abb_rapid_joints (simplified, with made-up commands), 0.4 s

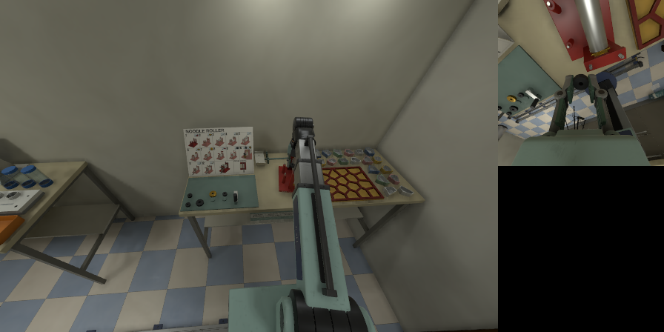R joints 9 104 77 77 0 -103 -160, 639 -97 203, 0 0 -100, -49 -87 0, 25. Torso joints 605. Base. Camera 37 164 791, 72 -5 -69, -6 -100 0
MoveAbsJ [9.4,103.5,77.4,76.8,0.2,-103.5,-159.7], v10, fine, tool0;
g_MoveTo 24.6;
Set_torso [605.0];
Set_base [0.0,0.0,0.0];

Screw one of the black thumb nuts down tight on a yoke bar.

MoveAbsJ [11.5,102.6,78.3,77.6,-0.1,-102.5,-161.9], v60, fine, tool0;
g_MoveTo 15.2;
